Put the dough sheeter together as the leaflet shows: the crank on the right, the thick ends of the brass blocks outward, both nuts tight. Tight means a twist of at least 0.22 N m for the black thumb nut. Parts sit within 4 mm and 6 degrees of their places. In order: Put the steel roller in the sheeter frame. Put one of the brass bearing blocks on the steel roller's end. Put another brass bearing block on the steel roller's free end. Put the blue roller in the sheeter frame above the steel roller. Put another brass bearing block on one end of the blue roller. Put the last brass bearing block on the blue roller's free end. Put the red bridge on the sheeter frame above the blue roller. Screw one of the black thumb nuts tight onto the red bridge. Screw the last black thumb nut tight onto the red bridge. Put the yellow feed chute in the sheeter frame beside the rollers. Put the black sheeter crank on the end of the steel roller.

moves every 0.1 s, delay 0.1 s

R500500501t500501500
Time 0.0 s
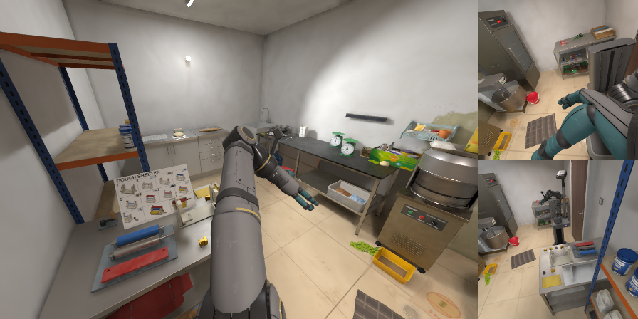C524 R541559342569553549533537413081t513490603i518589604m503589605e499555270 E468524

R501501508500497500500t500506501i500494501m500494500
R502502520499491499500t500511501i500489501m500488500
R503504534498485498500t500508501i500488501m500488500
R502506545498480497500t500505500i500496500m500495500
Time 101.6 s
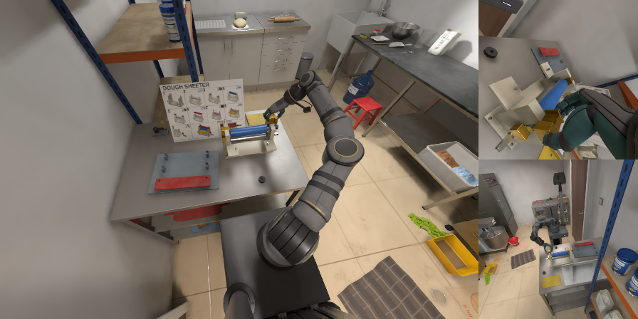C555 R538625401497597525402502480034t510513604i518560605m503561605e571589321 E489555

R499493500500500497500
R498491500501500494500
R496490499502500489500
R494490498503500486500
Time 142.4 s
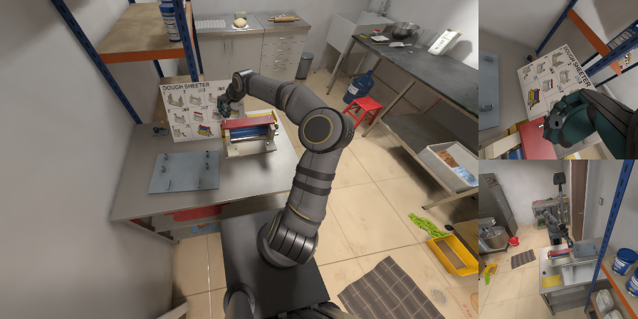C555 R482615397500600500437500578023t513519604i522553605m504558605e544558313 E489555

R499509504
Rt505528490i496484494m500488495
Rt504525492i497487496m500489496
hold
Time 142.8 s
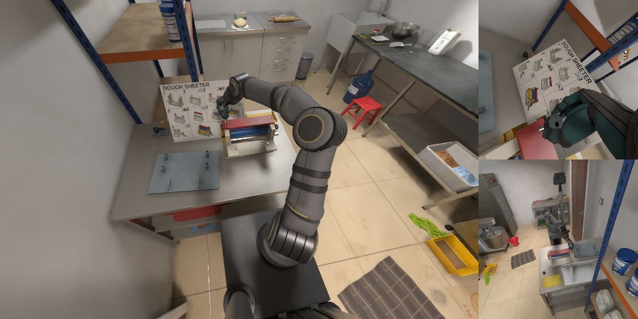C555 R480618399500600501440499580024t515519604i519554605m503557605e541559315 E489555

hold
hold
hold
Rt499524492m502490496
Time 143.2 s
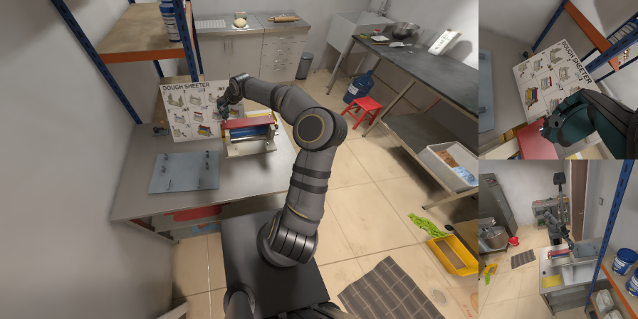C555 R481618399500600501439499580024t516519604i517556605m502557605e541559315 E489555

R501499500
hold
hold
R500502500499500501500e504504503
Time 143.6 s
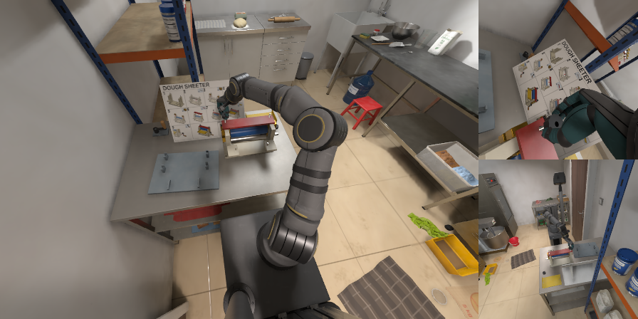C555 R481618399500600501439499580024t515519604i517556605m503557605e541559315 E489555

R499504500499500502500
R500506500t499524492
R500506500
R500506500
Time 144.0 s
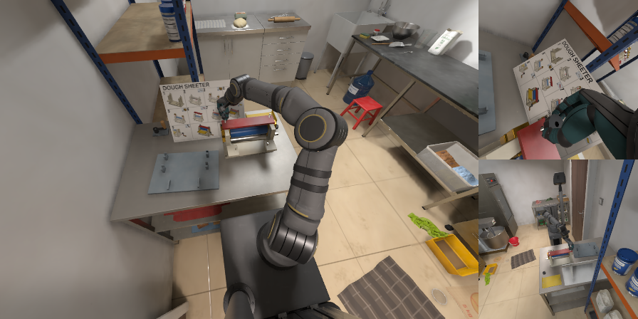C555 R480619399498600500439499580024t515519604i517556605m503557605e543560316 E489555

R500507500t499526491i500484494m501489496
Rt500529489i500482493m501487495
R500507501t501532487i499480492m501486495
Rt502533486
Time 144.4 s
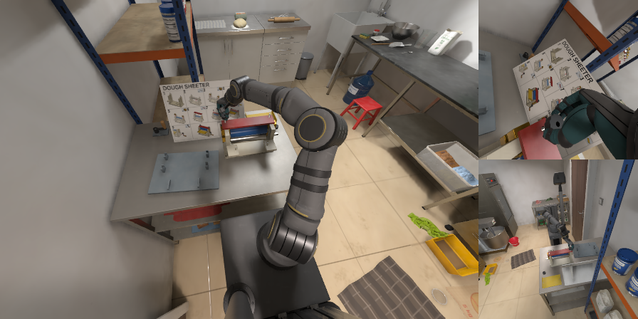C555 R480620399498600500440498580024t513520604i518554605m503558605e542560316 E489555

R501506501
Rm502485494
hold
R501503501
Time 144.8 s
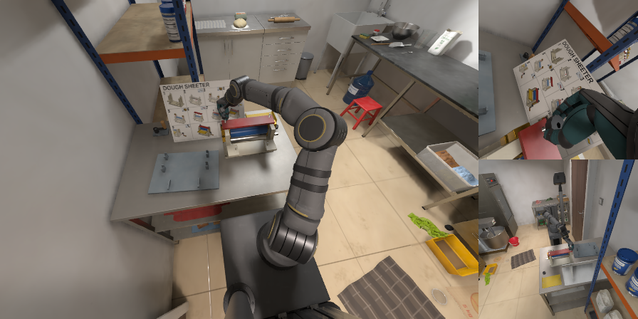C555 R480619399498600500439498580024t512519604i516554605m503558605e542560316 E489555

R501500501
R501497501
R501494501
hold
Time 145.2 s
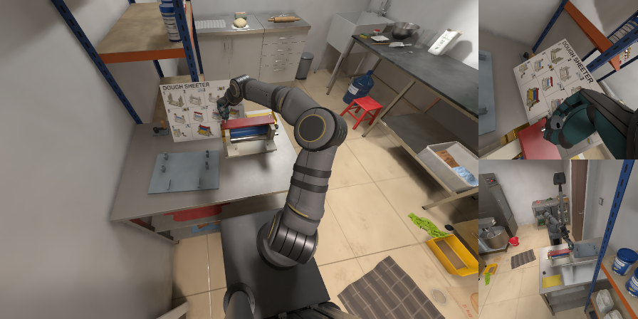C555 R480619399498600500439499580024t512519604i516554605m504558605e543560316 E489555

R501496500t502528490i501486495m501488495
Rt501524492i502489496m500489496
hold
Ri500488496
